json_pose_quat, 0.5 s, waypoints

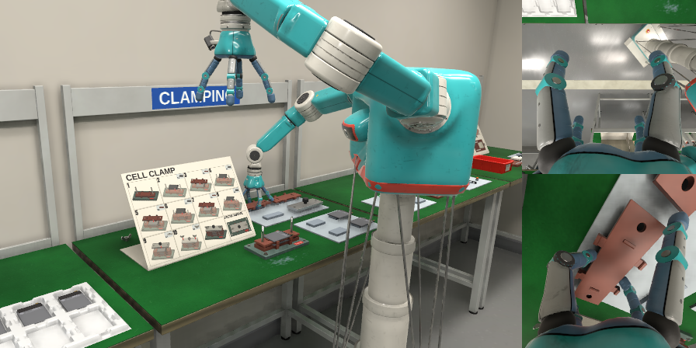R 456 -507 27, 0 0 -100, -57 82 0, 48, tips 0 -31 123, 90 0 114, 0 30 123, -90 0 114. L 427 335 537, 0 0 -100, 0 -100 0, 126, tips 0 73 123, 73 0 123, 0 -73 123, -73 0 123. Base. Camera 313 1237 614, 6 -97 -25, -100 -7 2
{"right": {"position": [0.456, -0.507, 0.027], "rotation": [0.002, -0.301, 0.954, -0.001], "gripper": 0.048, "thumb": [0.000, -0.031, 0.123], "index": [0.090, 0.000, 0.114], "middle": [0.000, 0.030, 0.123], "ring": [-0.090, 0.000, 0.114]}, "left": {"position": [0.427, 0.335, 0.537], "rotation": [0.000, 1.000, 0.000, -0.001], "gripper": 0.126, "thumb": [0.000, 0.073, 0.123], "index": [0.073, 0.000, 0.123], "middle": [0.000, -0.073, 0.123], "ring": [-0.073, 0.000, 0.123]}, "base": [0.000, 0.000, 0.000]}

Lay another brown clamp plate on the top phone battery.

{"right": {"position": [0.455, -0.507, 0.046], "gripper": 0.034, "thumb": [0.000, -0.027, 0.122], "index": [0.089, 0.000, 0.115], "middle": [0.000, 0.024, 0.122]}, "left": {"rotation": [0.000, 1.000, 0.000, 0.000]}}
